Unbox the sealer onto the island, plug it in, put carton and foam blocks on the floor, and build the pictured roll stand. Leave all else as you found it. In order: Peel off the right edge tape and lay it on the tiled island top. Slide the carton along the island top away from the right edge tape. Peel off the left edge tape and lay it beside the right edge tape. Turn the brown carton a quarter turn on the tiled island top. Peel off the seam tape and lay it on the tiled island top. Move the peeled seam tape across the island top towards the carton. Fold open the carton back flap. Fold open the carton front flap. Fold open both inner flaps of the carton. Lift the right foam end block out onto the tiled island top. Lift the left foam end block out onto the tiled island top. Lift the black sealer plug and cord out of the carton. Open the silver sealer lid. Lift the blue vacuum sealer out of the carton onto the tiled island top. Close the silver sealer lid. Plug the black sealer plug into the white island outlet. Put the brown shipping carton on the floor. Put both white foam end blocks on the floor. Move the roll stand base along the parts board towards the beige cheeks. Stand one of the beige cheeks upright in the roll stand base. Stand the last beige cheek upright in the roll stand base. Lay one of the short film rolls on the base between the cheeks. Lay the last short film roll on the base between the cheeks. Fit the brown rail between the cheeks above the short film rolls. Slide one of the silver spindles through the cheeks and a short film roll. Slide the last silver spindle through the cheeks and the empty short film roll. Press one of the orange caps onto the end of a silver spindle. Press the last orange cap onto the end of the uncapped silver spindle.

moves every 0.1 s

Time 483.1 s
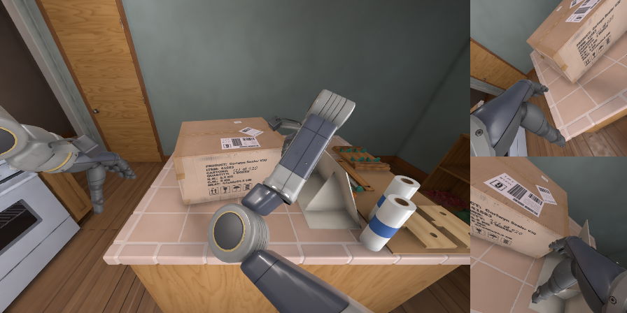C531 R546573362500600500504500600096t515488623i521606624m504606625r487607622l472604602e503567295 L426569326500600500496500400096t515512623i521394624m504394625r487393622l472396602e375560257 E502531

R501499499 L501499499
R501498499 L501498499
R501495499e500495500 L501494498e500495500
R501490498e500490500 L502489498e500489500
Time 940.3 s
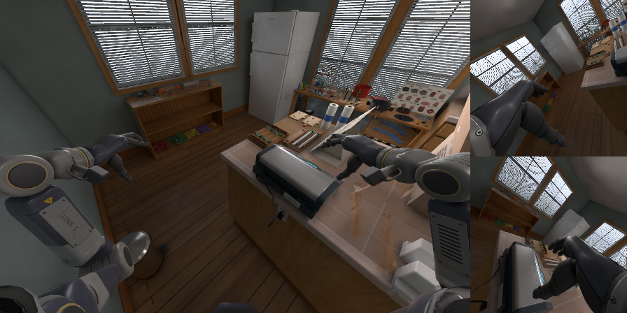C541 R575582340492590543482456588091t515494624i521599625m504600625r488600621l472600605e611607254 L425581341509590543482544412096t515512623i521396625m504394625r487393622l472397603e418621280 E500541

hold
hold
hold
hold
L501499500501501501500
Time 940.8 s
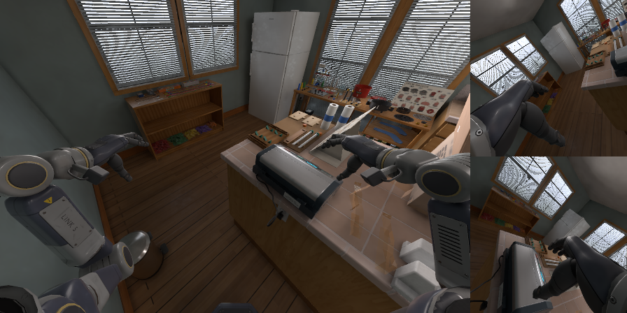C541 R575582340492590543482456588091t515494624i521599625m504600625r488600621l472600605e611608254 L425581341509590543481544412096t515512623i521396625m504394625r487393622l472397603e418621280 E500541

L503496501502503502500
L506494502504505503500e497499499
L508491503506507505500e495499497
L511489505508510506500e493498497
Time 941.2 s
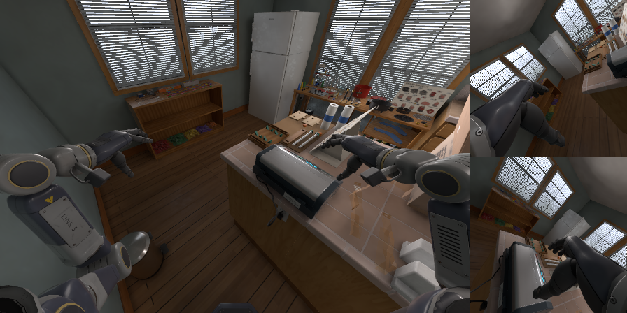C541 R575582340492590543482456588091t515494624i521599625m504600625r488600621l472600605e611608254 L428578343508587549471548418096t515512623i521396625m504394625r487393622l472397603e417620280 E500541

L514486506510512507500e492498496
L518484505512514507500e490497496
L521483505514516507500e489497495
L524482504515518507500e488496494
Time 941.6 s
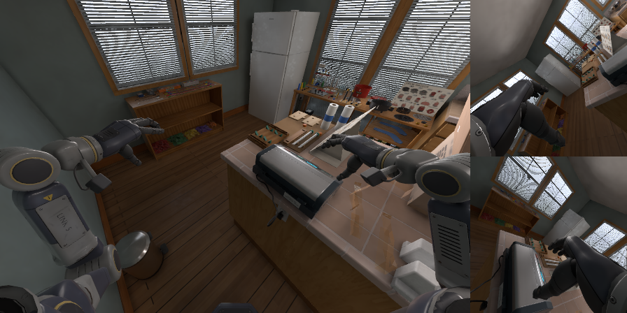C541 R575582340492590543482456588091t515494624i521599625m504600625r488600621l472600605e611608254 L435572346510579560451557434096t515512623i521396625m504394625r487393622l472396603e412619278 E500541

L526480502516518507500e486495493
L528479500517518506500e485494492
L529479499518519504500e484495490
L528479497518518501500e484494488
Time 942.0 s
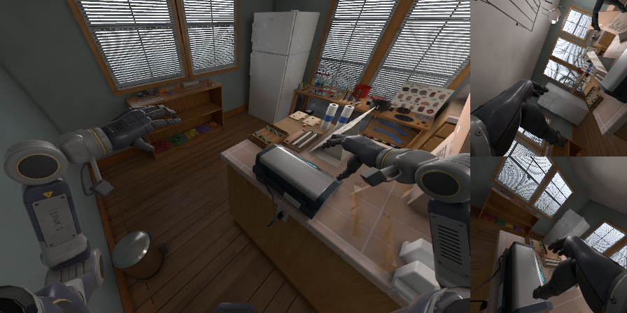C541 R575582340492590543482456588091t515494624i521599625m504600625r488600621l472600605e611608254 L450561347525561576429565472096t515512623i521396625m504394625r487393622l472396603e405616275 E500541

L525479495518516498500e483493487
L521479495518514496500e483493486
L515480497517512493500e482492484
L508481500514508490500e482490482
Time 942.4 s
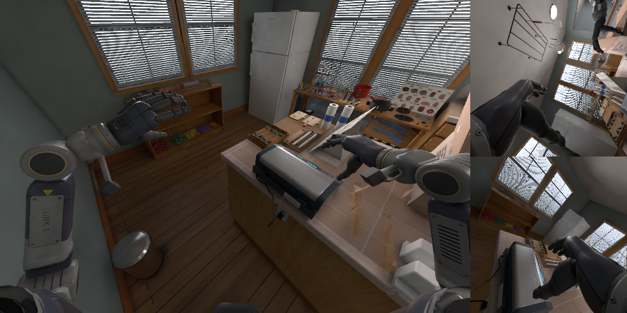C541 R575582340492590543482456588091t515494624i521599625m504600625r488600621l472600605e611608254 L459552346543540581431572501096t515512623i521396625m504394625r487393622l472396603e397612268 E500541

L499483504511503487500e483490481
L490486509508498484500e483490480
L480490514504493482500e483489479
L472493516500490480500e485488479
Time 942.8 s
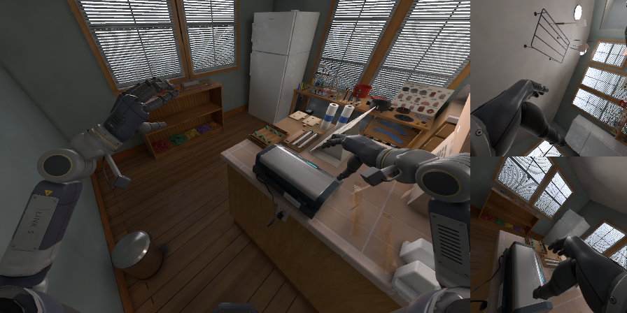C541 R575582340492590543482456588091t515494624i521599625m504600625r488600621l472600605e611607254 L454545352546518587452587507096t515512623i521396625m504394625r487393622l472396603e389607259 E500541

L468493514497488479500e488488480
L467490510495488478500e490489484
L470487505495489478500e492491489
L474486501495489480500e494492492
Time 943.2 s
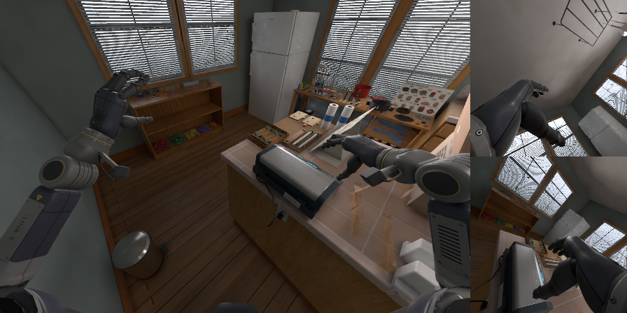C541 R575582340492590543482456588091t515494624i521599625m504600625r488600621l472600605e611608254 L439541357535512593483598494096t515512623i521396625m504394625r487393622l472396603e384602251 E500541

L478489499493490481500e495493494
L481495498491491482500e496495496
L483504499488492485500e496495496
L485511500485492489500e496494496
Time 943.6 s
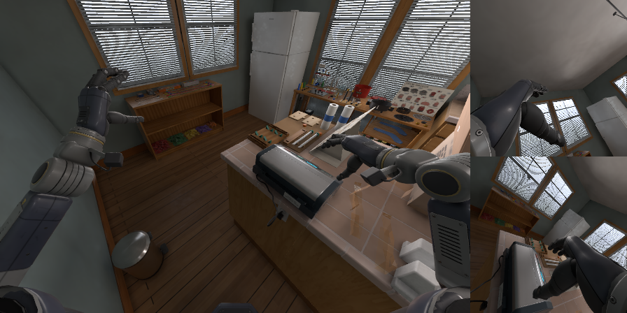C541 R575582340492590543482456588091t515494624i521599625m504600625r488600621l472600605e611607254 L431540357526517595507598480096t515512623i521396625m504394625r487393622l472396603e382599249 E500541

L487517500483493494500e496492496
L489521499483494498500e495491495
L490523498483495501500e494490495
L491524497483497504500e494489495
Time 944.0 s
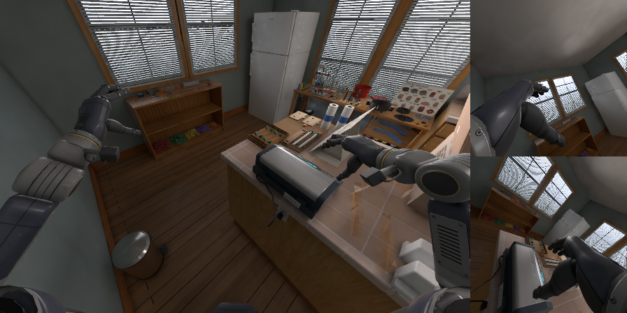C541 R575582340492590543482456588091t515494624i521599625m504600625r488600621l472600605e611608254 L425552357518544588514588454096t515512623i521396625m504394625r487393622l472396603e380595246 E500541

L493524495483499506500e495488495
L496523493483500507500e494488495
L499522491484502507500e495488496
L501522489485503507500e496489496
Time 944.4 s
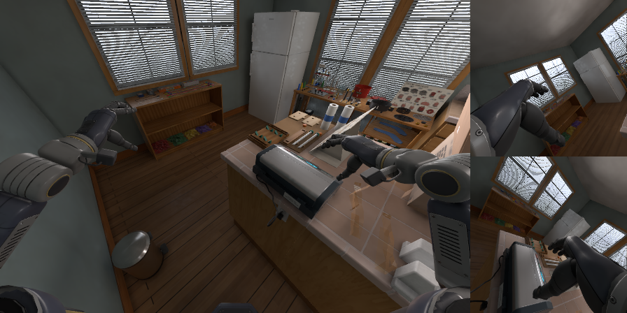C541 R575582340492590543482456588091t515494624i521599625m504600625r488600621l472600605e611608254 L423564354513566574504574433096t515512623i521396625m504394625r487393622l472396603e378591244 E500541

L501521487486504507500e496490494
L502520486486505506500e497492496
L503520486487505505500e498492497
L503518487488505505500e497491497
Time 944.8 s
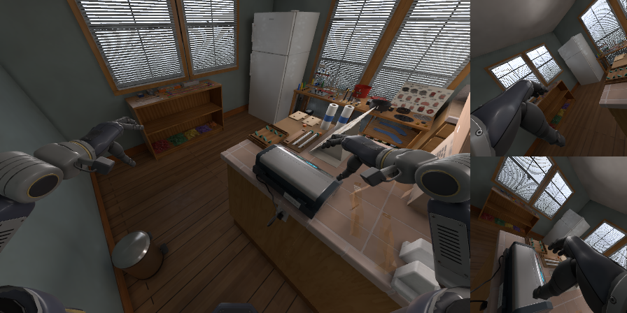C541 R575582340492590543482456588091t515494624i521599625m504600625r488600621l472600605e611608254 L424574347511581558493559419096t515512623i521396625m504394625r487393622l472396603e377587241 E500541

L502517487489505505500e497492496
L502514487491504504500e498494496
L502512488492504503500e499495498
L501509490494504502500
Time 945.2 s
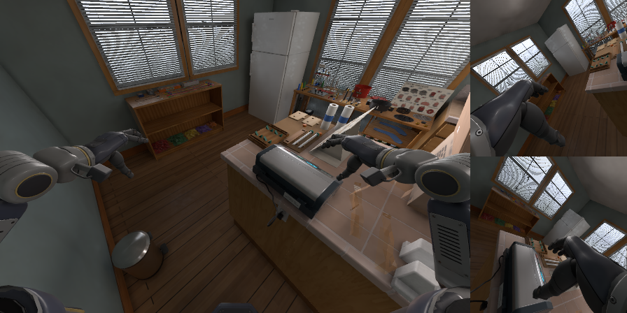C541 R575582340492590543482456588091t515494624i521599625m504600625r488600621l472600605e611608254 L425580342509588546484547413096t515512623i521396625m504394625r487393622l472396603e376585239 E500541

L500506493496502502500
L500503496497501501500
L501501498
hold
hold
